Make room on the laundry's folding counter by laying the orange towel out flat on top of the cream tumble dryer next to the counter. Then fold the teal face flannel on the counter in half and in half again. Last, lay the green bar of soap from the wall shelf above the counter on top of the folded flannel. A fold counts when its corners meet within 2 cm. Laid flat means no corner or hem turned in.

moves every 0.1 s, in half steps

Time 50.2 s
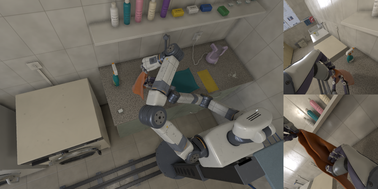C564 R531724379400504497497500600017t515531625i521563625m504563625r487564622l472565609e654757364 L529683384496597526599500517001t513467625i521451625m506451626r488453622l473451610e531656299

hold
hold
hold
hold
hold
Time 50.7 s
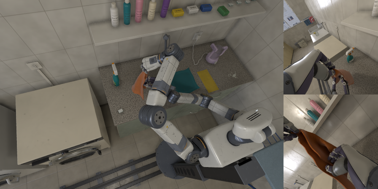C564 R531724379400504497497500600017t515531625i521563625m504563625r487564622l472565609e654757364 L529683384496597526599500517001t513467625i521451625m506451626r488453622l473451610e531656299

hold
hold
hold
hold
hold
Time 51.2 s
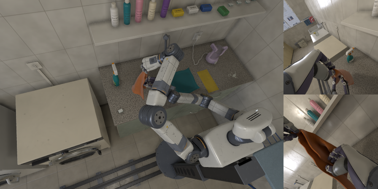C564 R531724379400504497497500600017t515531625i521563625m504563625r487564622l472565609e654757364 L529683384496597526599500517001t513467625i521451625m506451626r488453622l473451610e531656299

hold
hold
hold
hold
hold
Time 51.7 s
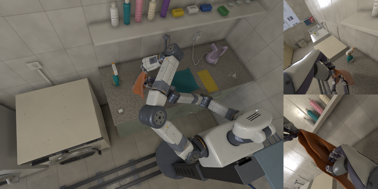C564 R531724379400504497497500600017t515531625i521563625m504563625r487564622l472565609e654757364 L529683384496597526599500517001t513467625i521451625m506451626r488453622l473451610e531656299

hold
hold
hold
hold
hold
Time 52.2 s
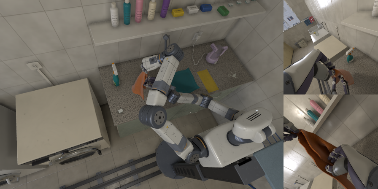C564 R531724379400504497497500600017t515531625i521563625m504563625r487564622l472565609e654757364 L529683384496597526599500517001t513467625i521451625m506451626r488453622l473451610e531656299

hold
hold
hold
R524508501t500493500i500507500m500507500r500507500l500507500e528496520
R550518502t500484500i500517500m500517500r500516500l500514500
R574528503m500514500l500514500
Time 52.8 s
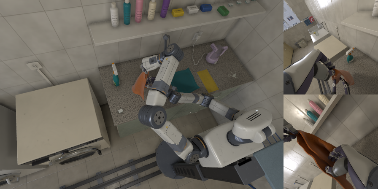C564 R535725380400504497497500600029t515525625i521569625m504569625r487570622l472572609e658757367 L529683384496597526599500517001t513467625i521451625m506451626r488453622l473451610e531656299

R579536500m500510500l500510500
R575548494500504500500 L502500500
R562562486500506500500t500498500m500502500e563552482
R549578478500508500500e552556468
R538588475500510500500e544556457
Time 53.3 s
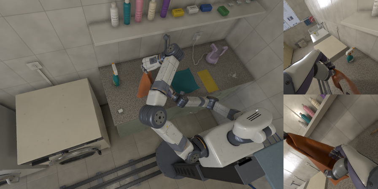C564 R552738378400504500500500600050t515514625i521579625m504579625r487580622l472582609e674769364 L530683384496597525599500517001t513467625i521451625m506451626r488453622l473451610e531656299

R530592472500510500500e535556446
R524588473500510502500e529550447
R503574480
R481552492500504500500
R476526497
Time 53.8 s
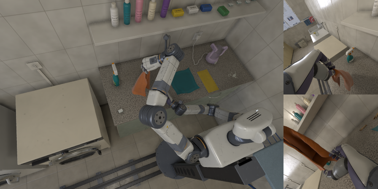C564 R556755373400503507507500600050t515514625i521579625m504579625r487580622l472582609e678779353 L530683384496597526599500517001t513467625i521451625m506451626r488453622l473451610e531656299

hold
R498502500
hold
hold
hold
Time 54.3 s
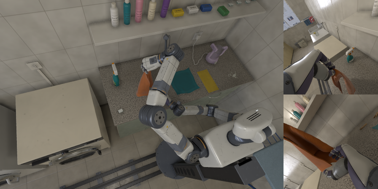C564 R553757373400504507507500600050t515514625i521579625m504579625r487580622l472582609e677779352 L530683384496597526599500517001t513467625i521451625m506451626r488453622l473451610e531656299

hold
hold
hold
hold
hold
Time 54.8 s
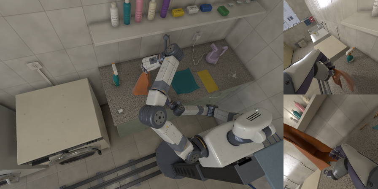C564 R553757373400504507507500600050t515514625i521579625m504579625r487580622l472582609e677779352 L529683384496597526599500517001t513467625i521451625m506451626r488453622l473451610e531656299

hold
hold
hold
hold
hold
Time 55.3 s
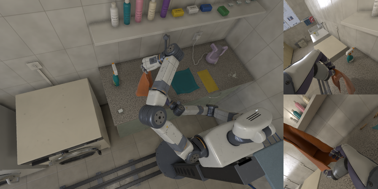C564 R553757373400504507507500600050t515514625i521579625m504579625r487580622l472582609e677779352 L529683384496597526599500517001t513467625i521451625m506451626r488453622l473451610e531656299

hold
hold
hold
hold
hold
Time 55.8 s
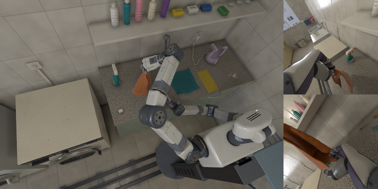C564 R553757373400504507507500600050t515514625i521579625m504579625r487580622l472582609e677779352 L529683384496597526599500517001t513467625i521451625m506451626r488453622l473451610e531656299

hold
hold
hold
hold
hold
